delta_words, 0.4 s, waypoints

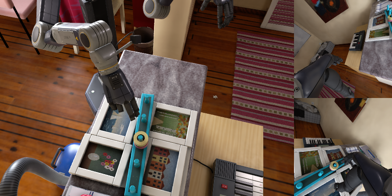R -54 645 383, 8 100 2, 42 -2 -91, 70, tips 15 4 125, 23 89 125, 6 89 125, -10 40 66, -21 39 60. L 260 610 767, 0 100 0, -51 0 86, 96, tips 15 12 123, 21 -106 124, 4 -106 125, -13 -107 122, -28 -104 102. Camera 1831, 1 85 53, 100 -1 0

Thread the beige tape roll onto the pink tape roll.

done
